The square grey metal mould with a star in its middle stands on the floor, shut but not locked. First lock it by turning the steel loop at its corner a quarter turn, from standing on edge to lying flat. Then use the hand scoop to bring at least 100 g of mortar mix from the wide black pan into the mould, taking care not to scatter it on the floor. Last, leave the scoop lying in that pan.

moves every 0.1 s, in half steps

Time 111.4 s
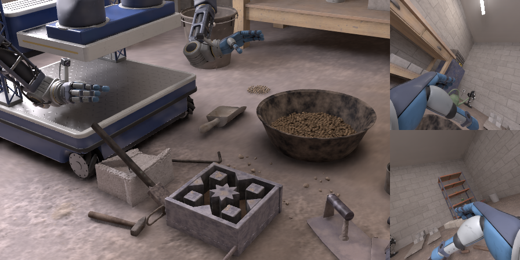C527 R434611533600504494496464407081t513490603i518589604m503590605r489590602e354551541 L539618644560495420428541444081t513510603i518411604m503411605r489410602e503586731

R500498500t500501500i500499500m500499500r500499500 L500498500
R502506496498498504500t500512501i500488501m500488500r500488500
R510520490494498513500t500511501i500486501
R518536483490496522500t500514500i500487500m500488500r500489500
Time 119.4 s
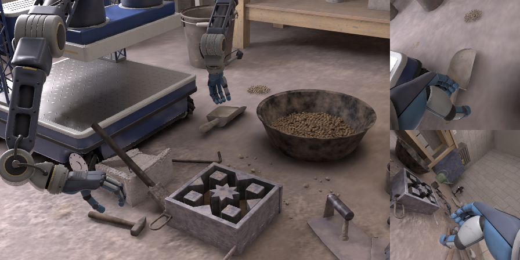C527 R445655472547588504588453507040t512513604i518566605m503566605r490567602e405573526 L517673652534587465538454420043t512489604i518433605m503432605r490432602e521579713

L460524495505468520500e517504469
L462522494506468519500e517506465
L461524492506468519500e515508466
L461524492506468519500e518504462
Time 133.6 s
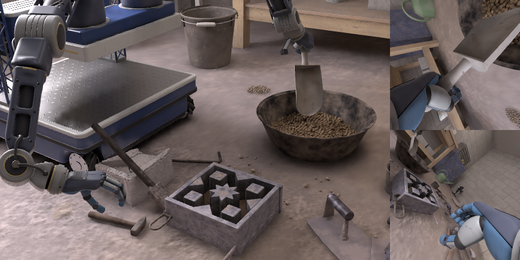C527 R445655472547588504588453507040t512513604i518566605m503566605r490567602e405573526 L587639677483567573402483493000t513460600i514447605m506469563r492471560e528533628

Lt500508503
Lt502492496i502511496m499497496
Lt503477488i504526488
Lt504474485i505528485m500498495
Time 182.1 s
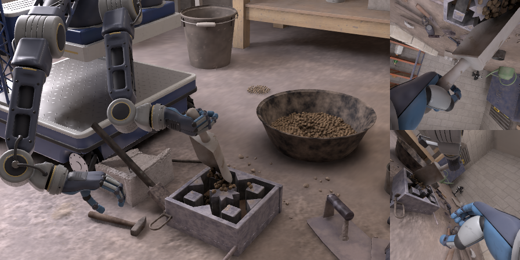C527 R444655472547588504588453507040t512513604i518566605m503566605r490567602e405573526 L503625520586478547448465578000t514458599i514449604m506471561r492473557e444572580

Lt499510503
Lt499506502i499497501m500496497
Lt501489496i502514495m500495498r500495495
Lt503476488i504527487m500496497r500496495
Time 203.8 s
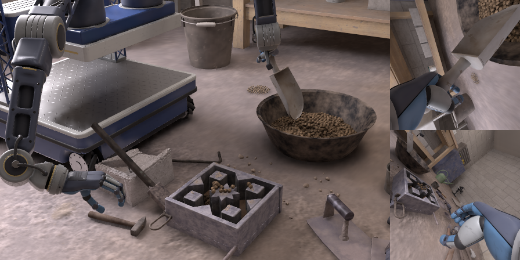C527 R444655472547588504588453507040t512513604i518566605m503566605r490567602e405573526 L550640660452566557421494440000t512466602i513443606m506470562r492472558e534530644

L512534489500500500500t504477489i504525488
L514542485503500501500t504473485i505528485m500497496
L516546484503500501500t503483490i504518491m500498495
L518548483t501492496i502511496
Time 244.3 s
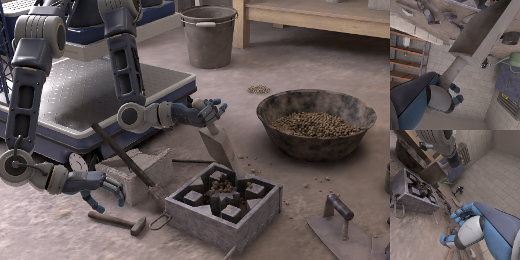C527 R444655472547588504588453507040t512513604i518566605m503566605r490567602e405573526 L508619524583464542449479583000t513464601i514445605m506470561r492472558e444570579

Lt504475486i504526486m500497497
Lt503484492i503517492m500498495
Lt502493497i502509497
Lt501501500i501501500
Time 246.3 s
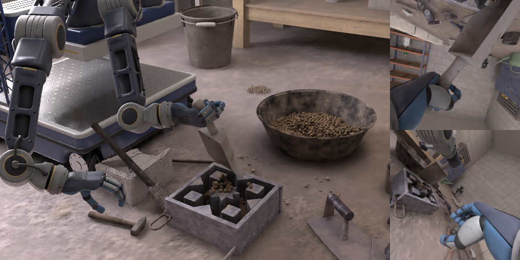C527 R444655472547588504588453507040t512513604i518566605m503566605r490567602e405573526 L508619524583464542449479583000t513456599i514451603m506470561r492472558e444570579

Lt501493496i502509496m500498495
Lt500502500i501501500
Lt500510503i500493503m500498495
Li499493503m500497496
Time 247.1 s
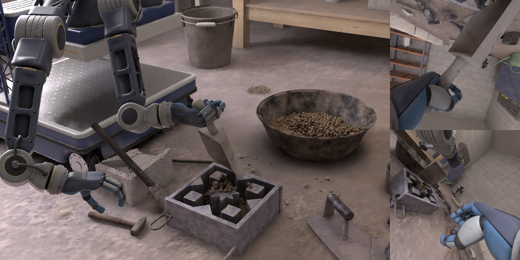C527 R444655472547588504588453507040t512513604i518566605m503566605r490567602e405573526 L508619524583464542449479583000t514459600i514451604m506470561r492472558e444570579

Lt502484491i503517491m500498496
Lt501493496i502509496m500498495
Lt500501500i501501500
Lt500510503i500493503
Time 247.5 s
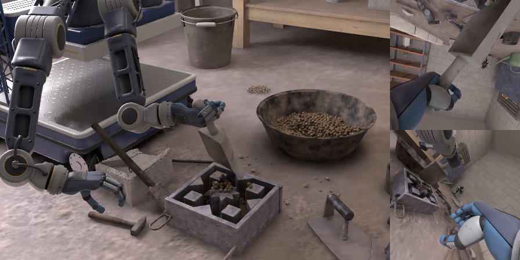C527 R444655472547588504588453507040t512513604i518566605m503566605r490567602e405573526 L508619524583464542449479583000t513457599i514450603m506470561r492472558e444570579

Li499493503m499497496
Li499495501m499497498
Lt500493498i501509497m499496499
Lt502480491i504523490
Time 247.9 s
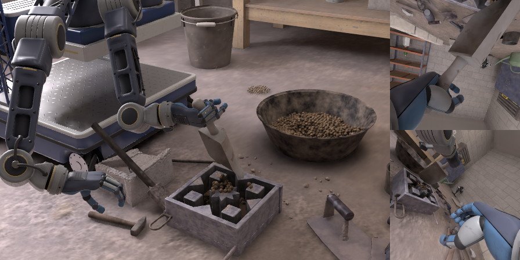C527 R444655472547588504588453507040t512513604i518566605m503566605r490567602e405573526 L508619524583464542449479583000t513464601i513446605m506470561r492472558e444570579

Lt504473485i505528485m500497497
Lt503480489i502520489m500497496
Lt502490495i499511495m500498495
Lt502498499i500503499
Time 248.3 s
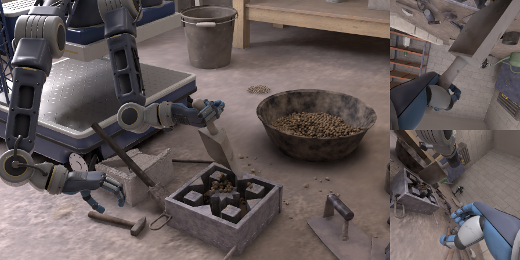C527 R444655472547588504588453507040t512513604i518566605m503566605r490567602e405573526 L508619524583464542449479583000t511456599i515452603m505470561r492472558e444570579

Lt501506502i499495502
Lt501510503i498491503
Lt500508502m500497497
Lt500502501i499500500m500496498
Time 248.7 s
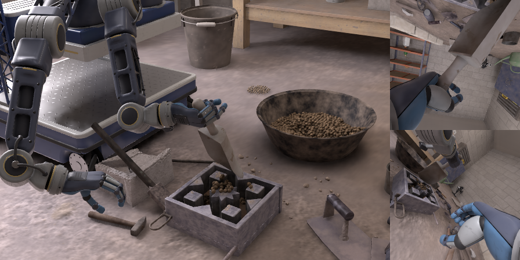C527 R444655472547588504588453507040t512513604i518566605m503566605r490567602e405573526 L508619524583464542449479583000t512464601i514444606m506470560r492472558e444570579

Lt502486494i502516494m500496499r500496494
Lt504474486i504528486m500496498
Lt504476486i504525486m500497497
Lt502485492i502516492m500498495
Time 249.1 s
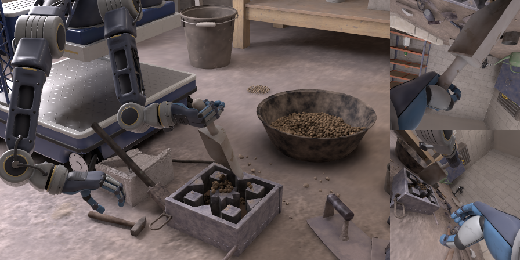C527 R444655472547588504588453507040t512513604i518566605m503566605r490567602e405573526 L508619524583464542449479583000t512456598i514452603m506469561r493472559e444570579

Lt502494497i502508497
Lt501502500i501500500
Lt500510503i499492503
hold
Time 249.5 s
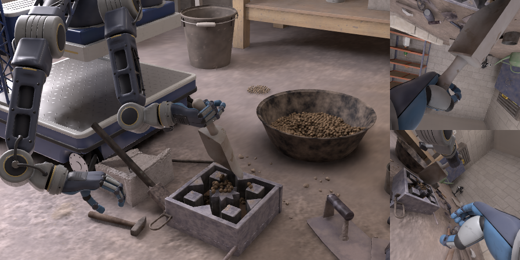C527 R444655472547588504588453507040t512513604i518566605m503566605r490567602e405573526 L508619524583464542449479583000t513460600i515448604m506470561r493472558e444570579

Lt500503502i499498501m499497498
Lt502487494i502515494m499496498
Lt504474486i505527486
Lt504475486i505525486m500497497
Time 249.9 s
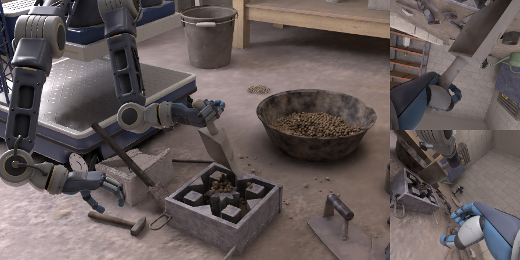C527 R444655472547588504588453507040t512513604i518566605m503566605r490567602e405573526 L508619524583464542449479583000t513457599i514452603m506470561r493472559e444570579

Lt503485492i503516492m500498495
Lt502494497i503509497
Lt501502500i501500500
Lt500510503i500492503
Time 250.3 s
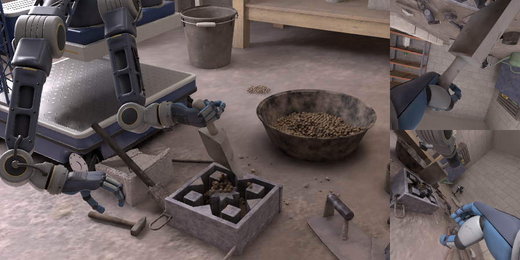C527 R444655472547588504588453507040t512513604i518566605m503566605r490567602e405573526 L508619524583464542449479583000t513458599i515449604m506470561r493472558e444570579

Lm500498496
Li499496501m500497498
Lt501491497i501512496m500496498
Lt503477489i503525489
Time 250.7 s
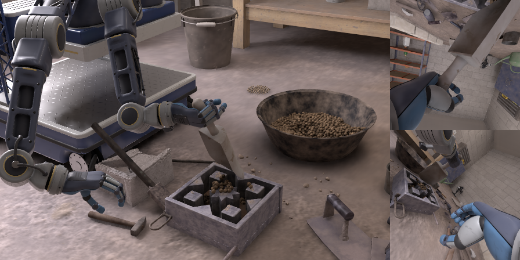C527 R444655472547588504588453507040t512513604i518566605m503566605r490567602e405573526 L508619524583464542449479583000t513460600i514450604m506470561r493472558e444570579

Lt504473485i504527485m500497497
Lt503482489i504519490m500498496
Lt502491495i503511495m500498495
Lt500500499i501503499
Lt499508502i500495502
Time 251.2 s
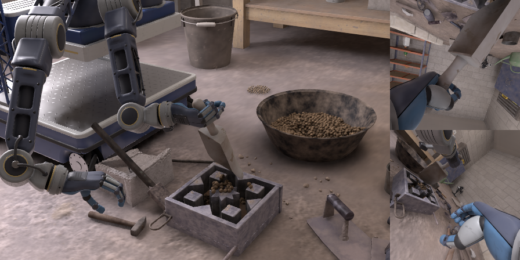C527 R444655472547588504588453507040t512513604i518566605m503566605r490567602e405573526 L508619524583464542449479583000t514457599i515450603m506470561r493472558e444570579

Lt499509503i499493503
Li499494502m499497497
Lt501493497i501509497m499496498
Lt503478489i503524489
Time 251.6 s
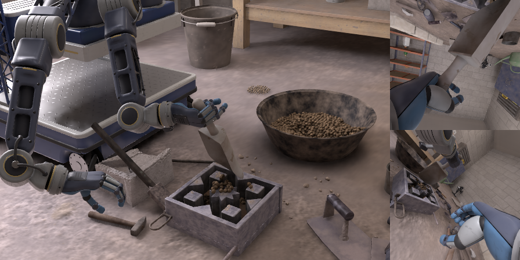C527 R444655472547588504588453507040t512513604i518566605m503566605r490567602e405573526 L508619524583464542449479583000t513463601i514446605m506470561r493472558e444570579

Lt504474485i505528485m500497497
Lt503483490i503518490m500498496
Lt502492496i501510496m500498495
Lt502500500i502502500
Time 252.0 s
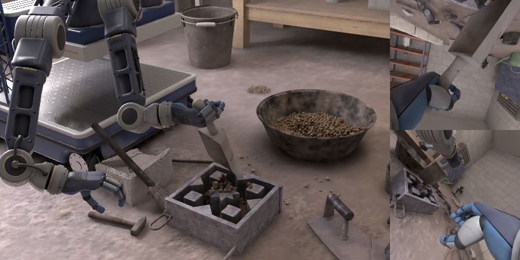C527 R444655472547588504588453507040t512513604i518566605m503566605r490567602e405573526 L508619524583464542449479583000t512456598i514451603m506470561r493472559e444570579

Lt500508503i500494503m500498495
Lt500510503i499492503
Lm500497497
Lt501493497i501510496m500496498
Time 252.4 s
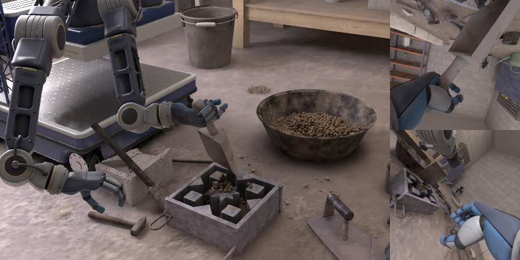C527 R444655472547588504588453507040t512513604i518566605m503566605r490567602e405573526 L508619524583464542449479583000t513465601i514443606m506470560r493472558e444570579

Lt503478489i503525488
Lt504473485i505528484
Lt502483490i503518490m500498496
Lt502492496i503510496m500498495
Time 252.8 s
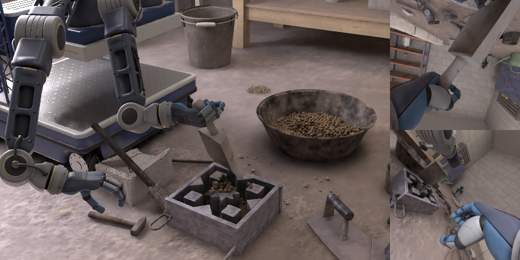C527 R444655472547588504588453507040t512513604i518566605m503566605r490567602e405573526 L508619524583464542449479583000t513456598i514451603m506470561r493472559e444570579

Lt501501500i502502500
Lt500509503i500494503
Lt499510503i498492503
L501492502498500501500t499507502i498495502m499497497
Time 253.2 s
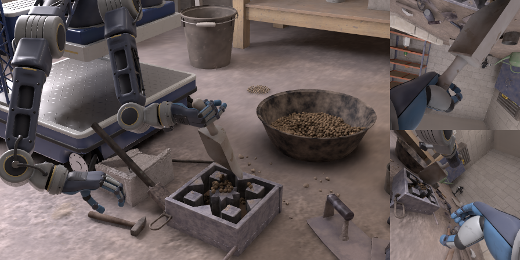C527 R444655472547588504588453507040t512513604i518566605m503566605r490567602e405573526 L508619524583464542449479583000t513462600i514445606m506470560r493472558e444570579

L501478502492500507500t501490496i501513495m499496498
L502468503487500514500t503476488i504527487
L508470507481500523500t504474486i505527485m500497497
L516480512477498529500t503485491i504516491m500498496e505424493
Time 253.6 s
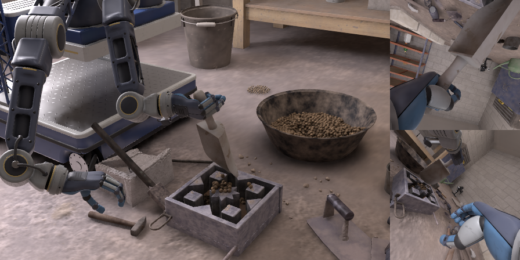C527 R444655472547588504588453507040t512513604i518566605m503566605r490567602e405573526 L509615524586476545451482585000t513456598i514452603m505470561r493472559e444559578

Re500500500 L518482515474498531500t502494496i503509496m500498495e507424496
L518484515474498531500t500502500i501501500
L518484515474498531500t500510503i500492503m500498495
L520486514474498531500t499510503i499492503m500498496
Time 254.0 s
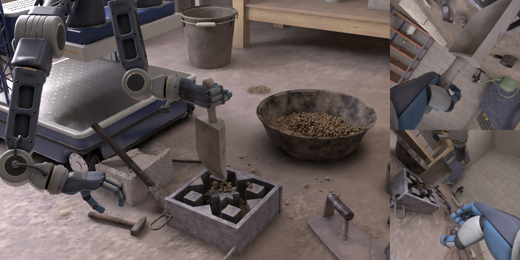C527 R444655472547588504588453507040t512513604i518566605m503566605r490567602e405573526 L513613528588504548453487587000t513459599i514449604m506470560r493472558e446543578

L519490512474498531500t500506502i500496501m500497498
L519496512475498533500t501489496i502514495m500496499
L518502515475498533500t503476488i504527487m500496498
L519508517474498531500t504474486i504526485m500497497
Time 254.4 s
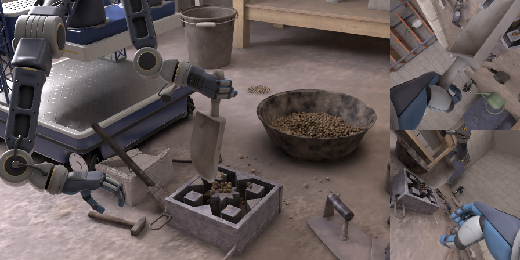C527 R444655472547588504588453507040t512513604i518566605m503566605r490567602e405573526 L517614530583532546454492589000t513457598i514452603m506470562r493472559e452530580

L518514515474498531500t503485492i503517492m500498495
L520518514474498531500t502494497i502509497
L520524514474498531500t501502500i501501500
L520528514475498533500t500510503i500493503
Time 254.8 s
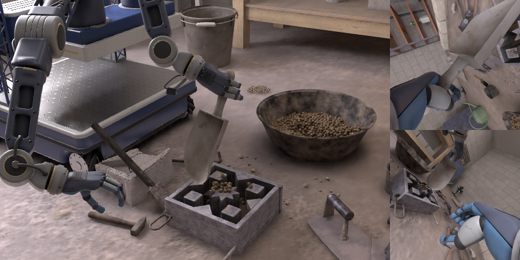C527 R444655472547588504588453507040t512513604i518566605m503566605r490567602e405573526 L521620533572557538454499589000t513457599i514450604m506470561r493472558e459523582

L518532515473498534500i500492503
L521536516472498532500t500505502i500496501m500497497
L519538517474498531500t501489496i502514495m500496498
L521538516474498531500t503476488i504527487
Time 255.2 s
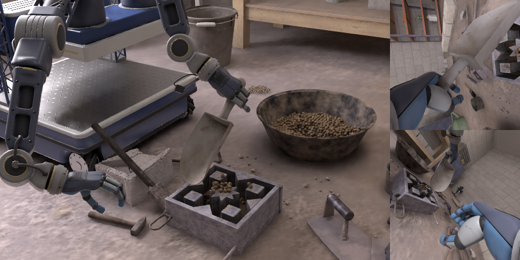C527 R444655472547588504588453507040t512513604i518566605m503566605r490567602e405573526 L524629536556578527452505588000t513462600i514447605m506470562r493472558e468521584

L520538514473498534500t504475486i504527485m500497496
L521538516473498534500t503485491i503517491m500498495
L521538516472498532500t502493497i503509497
L521538516472498532500t501502500i501501500
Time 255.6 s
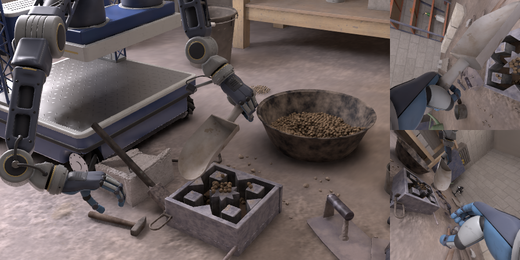C527 R444655472547588504588453507040t512513604i518566605m503566605r490567602e405573526 L528638539536592512449509586000t513456598i514451603m506470562r493472558e485523590

L521538516472498532500t500510503i500493503m500498495
L520536514474498531500i498493502
L516530512477498525500t499505502i499497501m500497497
L512520509483500519500t501489496i502514495m500496498r499496494
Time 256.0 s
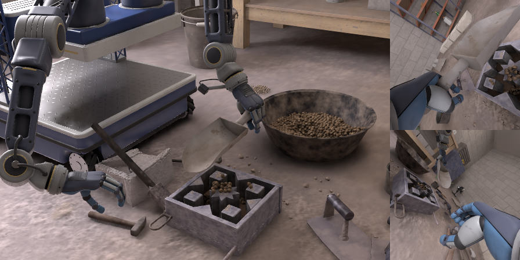C527 R444655472547588504588453507040t512513604i518566605m503566605r490567602e405573526 L531647541517598496446513583000t513464601i513444606m506470561r493472558e506530600

L506508503490500510500t503476488i504527487m500496497
L503498501t504475486i505527485m500497496
Lt503485491i503517491m500498495
Lt502493496i502509496
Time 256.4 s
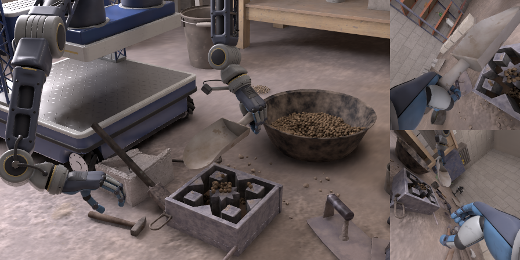C527 R444655472547588504588453507040t512513604i518566605m503566605r490567602e405573526 L532648542513599492445514582000t513456598i514451603m506470562r492472558e510532604

Lt500502500i501501500
Lt499510503i500493503m500498494
Lt499510503i499493503m500498495
Lt499507503m500497496
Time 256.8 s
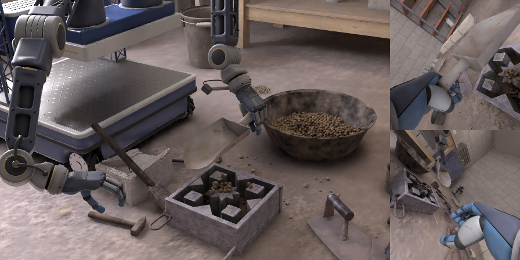C527 R444655472547588504588453507040t512513604i518566605m503566605r490567602e405573526 L532648542513599492445514582000t513461600i514446605m506470561r492472558e510532604

Lt502491497i502512496m500496498
Lt503477489i504525488m500496497
Lt504473485i505529484m500497496
Lt503481489i504520489m500497495
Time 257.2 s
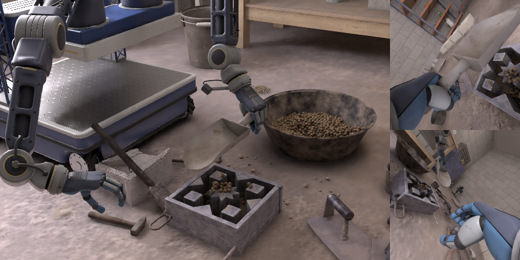C527 R444655472547588504588453507040t512513604i518566605m503566605r490567602e405573526 L532648542513599492445514582000t513456598i514451603m506470562r492472558e510532604

Lt502490495i503512495m500498494
Lt501499499i502504499
Lt500507502i500496502
Lt499510503i498492503
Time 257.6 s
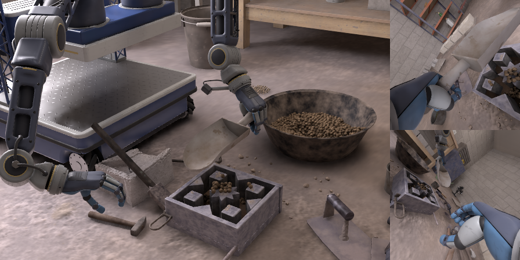C527 R444655472547588504588453507040t512513604i518566605m503566605r490567602e405573526 L532648542513599492445514582000t514457599i515450604m506470562r492472558e510532604

Li498494502m500497496
Lt500496498i500507497m500496497
Lt502480491i503522490
Lt504473485i505529485
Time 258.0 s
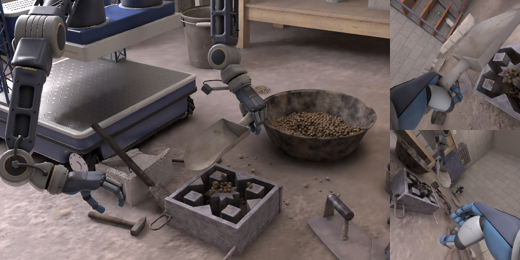C527 R444655472547588504588453507040t512513604i518566605m503566605r490567602e405573526 L532648542513599492445514582000t513458599i515451603m506470562r492472558e510532604

Lt503481489i503520490m500497495
Lt502491495i502512495m500498494
Lt501499499i501504499
Lt500507502i499496502
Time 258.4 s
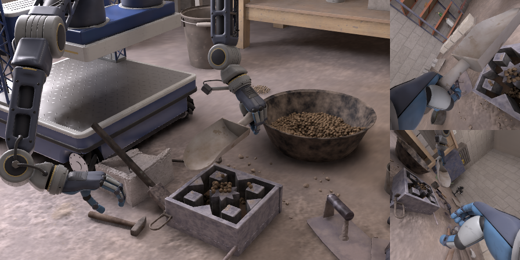C527 R444655472547588504588453507040t512513604i518566605m503566605r490567602e405573526 L532648542513599492445514582000t513457599i516451603m506470562r492472558e510532604

Lt500510503i498492503
Lm500497496
Lt500497499i500505498m500496497
Lt502482492i503521491
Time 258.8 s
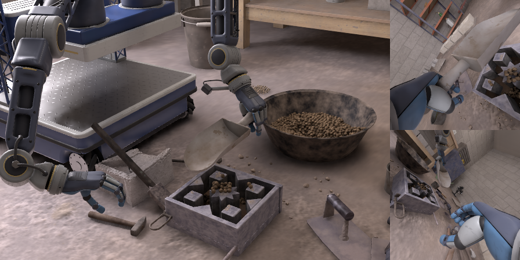C527 R444655472547588504588453507040t512513604i518566605m503566605r490567602e405573526 L532648542513599492445514582000t513465601i514443606m506470562r492472558e510532604

Lt504473485i505529484
Lt503479488i503522488m500497496
Lt502488494i501514494m500498494
Lt502496498i501506498
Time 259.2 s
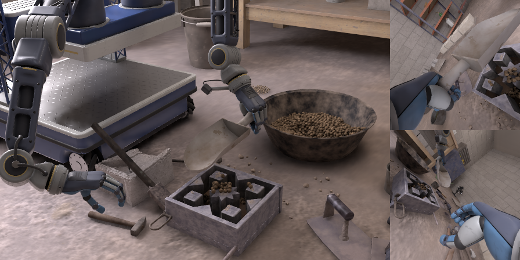C527 R444655472547588504588453507040t512513604i518566605m503566605r490567602e405573526 L532648542513599492445514582000t512456598i515452603m506470562r492472558e510532604

Lt501504501i500498501
Lt500510503i498491503
Lm500497496
Lt500501501i500501500m500496497
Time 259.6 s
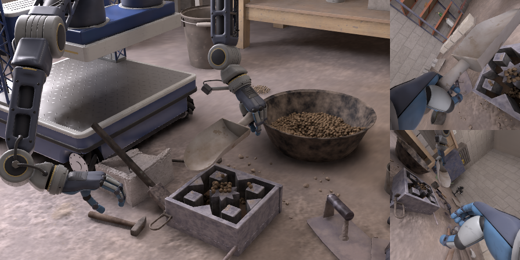C527 R444655472547588504588453507040t512513604i518566605m503566605r490567602e405573526 L532648542513599492445514582000t513464601i514444606m506470562r492472558e510532604

Lt502485493i502518492
Lt504473485i504530485
Li504524487m500497496
Lt502488493i502514493m500498494
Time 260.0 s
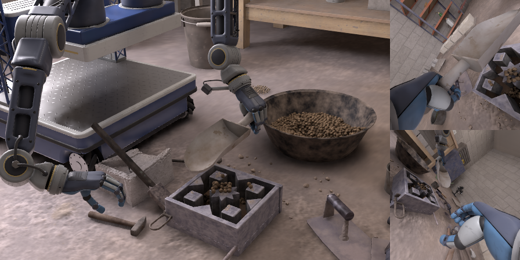C527 R444655472547588504588453507040t512513604i518566605m503566605r490567602e405573526 L532648542513599492445514582000t512456598i514452603m506470562r492472558e510532604

Lt502496498i502506498
Lt501504501i500498501
Lt500510503i497491503
Lm500497496
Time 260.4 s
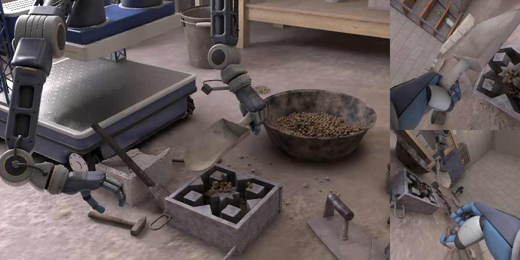C527 R444655472547588504588453507040t512513604i518566605m503566605r490567602e405573526 L532648542513599492445514582000t513460599i515448604m506470562r492472558e510532604

Lt500501501i500501500m500496497
Lt502485494i503518493
Lt504473486i505529485
Li503524487m500497495
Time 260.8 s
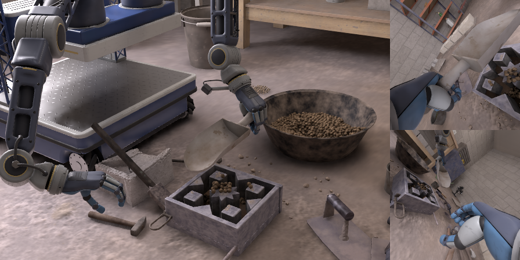C527 R444655472547588504588453507040t512513604i518566605m503566605r490567602e405573526 L532648542513599492445514582000t513456598i516452603m506470562r492472558e510532604

Lt502488493i501515493m500498494
Lt502496498i502507498
Lt501504501i500498501
Lt500510503i499492503
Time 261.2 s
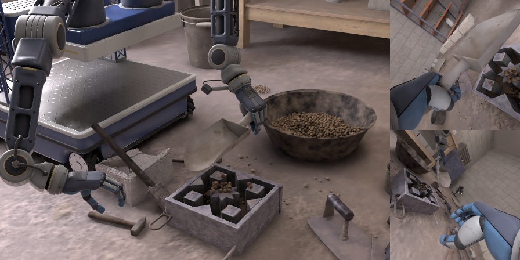C527 R444655472547588504588453507040t512513604i518566605m503566605r490567602e405573526 L532648542513599492445514582000t512458599i515450604m506470562r492472558e510532604

Lm500497495
Lt500505502i499496501m500496497
Lt501494498i501508497
Lt503480492i503522491m500496497
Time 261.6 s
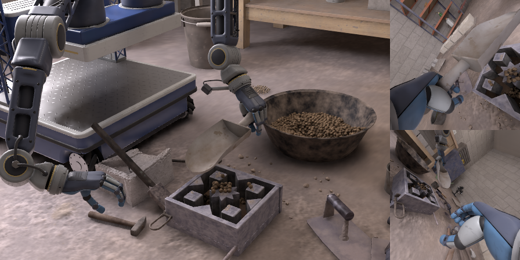C527 R444655472547588504588453507040t512513604i518566605m503566605r490567602e405573526 L532648542513599492445514582000t512464601i514445605m506470562r492472558e510532604

Lt504473485i505529485m500497496
Lt503479488i503521488m500497495
Lt502489494i501513494m500498494
Lt502497499i501505499
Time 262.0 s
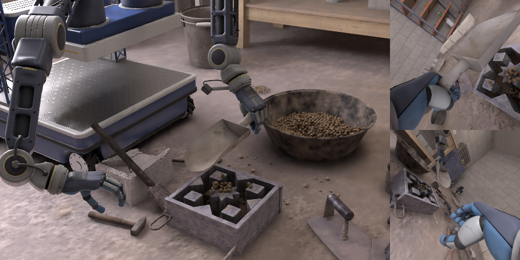C527 R444655472547588504588453507040t512513604i518566605m503566605r490567602e405573526 L532648542513599492445514582000t512456599i514451603m506470562r492472558e510532604

Lt501505502i500497502
Lt500510503i498492503
L501496502t500508502m500497496
L509498520499496503500t500502501i500500499m500496497
